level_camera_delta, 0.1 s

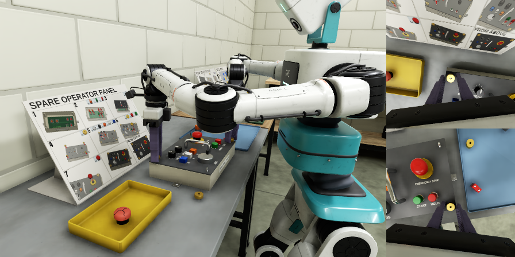R 163 334 967, 0 100 0, 65 0 76, 36. L -108 334 768, 0 100 0, 10 0 100, 36. Base. Camera 407, 1 30 96, 100 -3 0

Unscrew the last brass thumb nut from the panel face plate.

R500501500500555500500 L500501499499555500500 B500500500
